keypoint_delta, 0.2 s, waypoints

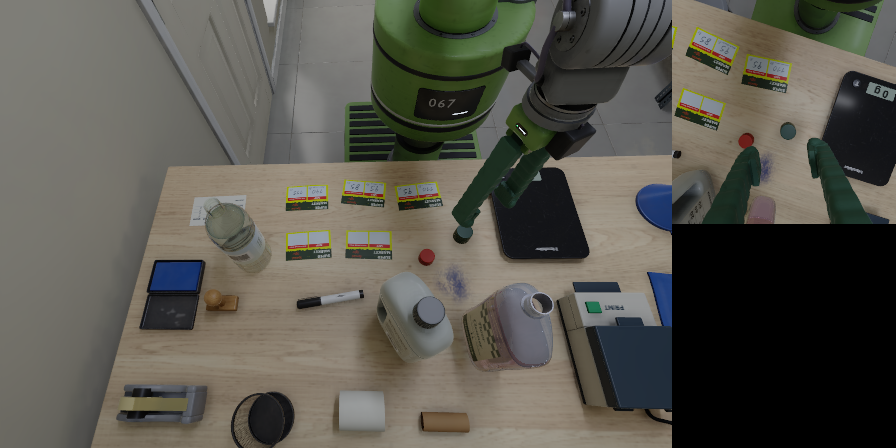R 224 512 273, 0 100 0, 91 0 42, 63. Camera 681, -6 90 43, 100 6 0

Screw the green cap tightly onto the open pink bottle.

R504536507522500473481500528
